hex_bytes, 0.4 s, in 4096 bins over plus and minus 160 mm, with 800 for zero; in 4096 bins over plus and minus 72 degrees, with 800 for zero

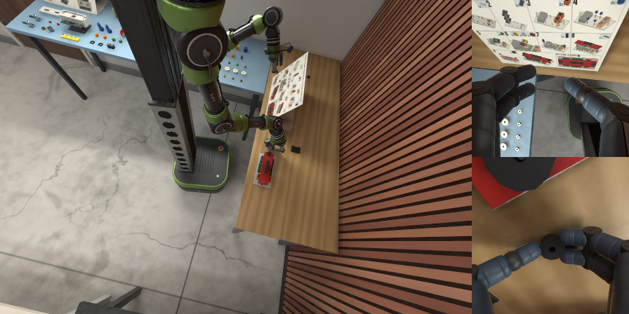R 345 1069 531, 0 100 0, -82 0 58, 17, tips 0 -18 128, 12 16 130, -12 16 130. L 294 717 822, 44 89 13, -21 24 -95, 32, tips 0 25 146, 12 -24 147, -12 -24 147. Base. Camera 1069, 10 91 40, 99 -11 0

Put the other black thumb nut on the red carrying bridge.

7FC8007C3800800800FC280080F8088007F37FF800800800800800800800800800BEE800800800800800800800800800800800800
